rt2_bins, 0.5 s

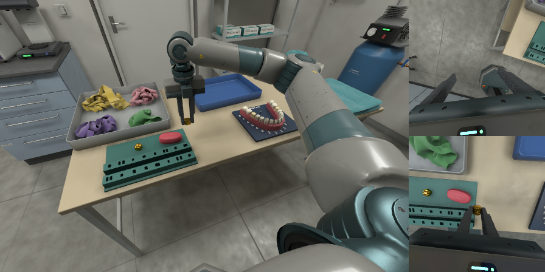R 605 -212 117, 0 0 -100, -18 -98 0, 26. L 440 422 264, 0 0 -100, 33 -94 0, 128. Base. Head -28 44. Camera 128 -37 517, 64 -33 -69, -46 -89 0

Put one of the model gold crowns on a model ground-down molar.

0 118 27 129 129 128 118 254 128 127 128 128 128 128 0 128 128 128 128 128
